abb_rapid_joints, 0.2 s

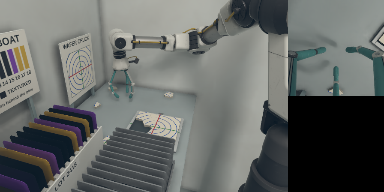R joints -17 61 19 101 63 -99 -64, 331 -639 846, -9 1 -100, 43 90 -3, 62, tips 0 -37 200, 32 18 199, -33 19 199. Torso joints 419. Base. Camera 458 304 1337, -21 -86 -47, -97 23 1
MoveAbsJ [-16.6,60.9,18.7,100.7,62.7,-99.2,-63.7], vmax, fine, tool0;
g_MoveTo 61.5;
Set_thumb [0.0,-37.2,199.7];
Set_index [31.8,18.2,199.2];
Set_middle [-32.5,19.0,199.4];
Set_torso [419.0];
Set_base [0.0,0.0,0.0];

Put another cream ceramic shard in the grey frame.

MoveAbsJ [-16.1,61.4,18.4,99.4,62.7,-98.5,-65.1], vmax, fine, tool0;
g_MoveTo 62.2;
Set_thumb [0.0,-37.4,199.7];
Set_index [32.4,18.2,199.3];
Set_middle [-32.5,18.7,199.5];
Set_base [-0.1,-0.1,0.0];
